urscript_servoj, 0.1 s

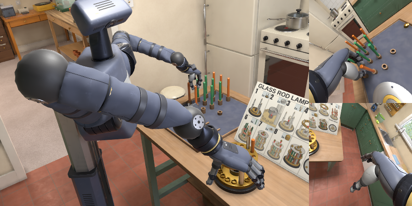R joints 7 135 -21 133 88 -23 48, 413 -372 340, 0 0 -100, 100 0 0, 96, tips 15 -12 123, 21 106 124, 4 106 125, -13 107 122, -28 104 102. L joints 100 101 -123 116 -141 55 -104, 396 537 153, 0 0 -100, -77 -63 0, 18, tips 15 -29 125, 24 -63 126, 6 -63 126, -10 -40 66, -22 -39 59. Torso joints 776. Base. Camera 287 -917 892, -8 87 -49, 99 3 -11
servoj([0.1240, 2.3567, -0.3680, 2.3133, 1.5438, -0.4031, 0.8302]) # right
rq_move(0) # right
set_thumb([0.015, -0.012, 0.123]) # right
set_index([0.021, 0.106, 0.124]) # right
set_middle([0.004, 0.106, 0.125]) # right
set_ring([-0.013, 0.107, 0.122]) # right
set_little([-0.028, 0.104, 0.102]) # right
servoj([1.7443, 1.7696, -2.1487, 2.0317, -2.4626, 0.9546, -1.8224]) # left
rq_move(206) # left
set_thumb([0.015, -0.029, 0.125]) # left
set_index([0.024, -0.063, 0.126]) # left
set_middle([0.006, -0.063, 0.126]) # left
set_ring([-0.010, -0.040, 0.066]) # left
set_little([-0.022, -0.039, 0.059]) # left
set_torso([0.776])
set_base([0.000, 0.000, 0.0000])

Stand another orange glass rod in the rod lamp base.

rq_move(231) # left
set_thumb([0.015, -0.035, 0.125]) # left
set_index([0.024, -0.057, 0.126]) # left
set_middle([0.006, -0.057, 0.126]) # left
set_little([-0.021, -0.039, 0.059]) # left
set_base([0.000, 0.000, -0.0001])
